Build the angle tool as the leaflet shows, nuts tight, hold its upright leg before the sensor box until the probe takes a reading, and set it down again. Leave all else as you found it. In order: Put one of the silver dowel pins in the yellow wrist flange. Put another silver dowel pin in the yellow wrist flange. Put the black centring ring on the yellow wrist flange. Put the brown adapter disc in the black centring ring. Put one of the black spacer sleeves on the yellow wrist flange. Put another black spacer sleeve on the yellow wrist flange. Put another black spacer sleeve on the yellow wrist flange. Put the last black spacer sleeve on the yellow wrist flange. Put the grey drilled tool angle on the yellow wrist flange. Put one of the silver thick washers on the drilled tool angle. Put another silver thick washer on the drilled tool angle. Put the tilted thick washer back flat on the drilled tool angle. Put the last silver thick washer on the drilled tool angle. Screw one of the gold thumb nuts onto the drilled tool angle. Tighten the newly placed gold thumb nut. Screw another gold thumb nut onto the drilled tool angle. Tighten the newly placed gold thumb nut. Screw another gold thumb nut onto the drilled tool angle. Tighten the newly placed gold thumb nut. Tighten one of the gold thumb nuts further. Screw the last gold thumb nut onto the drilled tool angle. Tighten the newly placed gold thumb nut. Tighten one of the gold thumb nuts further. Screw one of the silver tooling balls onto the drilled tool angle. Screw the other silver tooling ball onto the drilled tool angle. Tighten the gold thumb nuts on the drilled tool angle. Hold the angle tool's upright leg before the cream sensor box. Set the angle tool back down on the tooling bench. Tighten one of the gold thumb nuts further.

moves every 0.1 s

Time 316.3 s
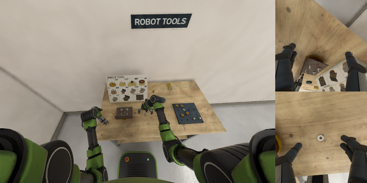C551 R518710350500600500600500503103t500439646i512559647m488560647e550656265 L422698334522597513449500586126t500575645i512426647m488426647e448658232 E500552

Rt500512500i500488500m500488500
Rt500512498i500488497m500488498
Rt500512493i500488493m500488493
Rt500513487i500487486m500487487
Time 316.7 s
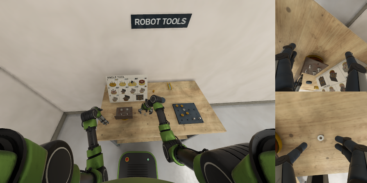C551 R518710350500600500600500503073t500454644i512544645m488544646e550656265 L422698334522597513449500586126t500575645i512426647m488426647e448658232 E500552

Rt500513486i500488487m500488486
Rt500511491i500489492m500489491
Rt500501500i500500499m500501500
Rt500506497i500496498m500496498
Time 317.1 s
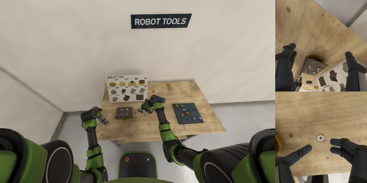C551 R518710350500600500600500503043t500469631i512529632m488530632e550656265 L422698334522597513449500586126t500575645i512426647m488426647e448658232 E500552

Rt500504497m500497498
Rt500510495i500492497m500492496
Rt500501500i500498500m500497500
Rt500504499i500497499m500497499
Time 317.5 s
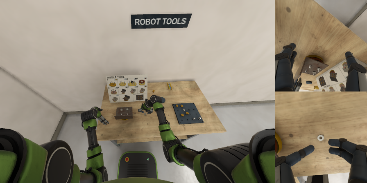C551 R518710350500600500600500503032t500476628i512524630m488525630e550656265 L422698334522597513449500586126t500575645i512426647m488426647e448658232 E500552

Rt500498502i500501501m500501501
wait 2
R500501499
R500504499
R500508499
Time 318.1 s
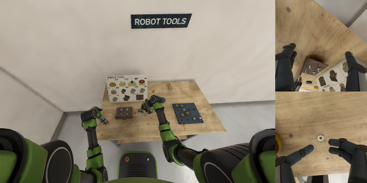C551 R518710350500600500600500503034t500474630i512525630m488525631e550656265 L422698334522597513449500586126t500575645i512426647m488426647e448658232 E500552

R500513499
R500518499
R499521499
R499521499
